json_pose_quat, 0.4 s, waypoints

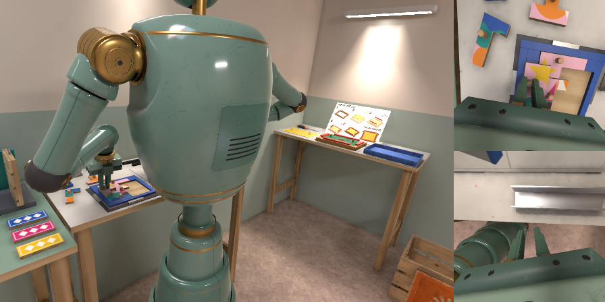R 215 -296 71, 25 7 -97, 26 -97 0, 20. L 359 156 44, 20 -2 -98, -6 -100 1, 11. Base. Camera -574 494 516, 65 -69 -32, -71 -70 8
{"right": {"position": [0.215, -0.296, 0.071], "rotation": [0.018, -0.983, -0.129, -0.130], "gripper": 0.020}, "left": {"position": [0.359, 0.156, 0.044], "rotation": [0.006, 0.994, -0.030, 0.102], "gripper": 0.011}, "base": [0.000, 0.000, 0.000]}

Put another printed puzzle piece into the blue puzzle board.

{"right": {"position": [0.215, -0.297, 0.072]}, "left": {"position": [0.360, 0.155, 0.040], "gripper": 0.000}}
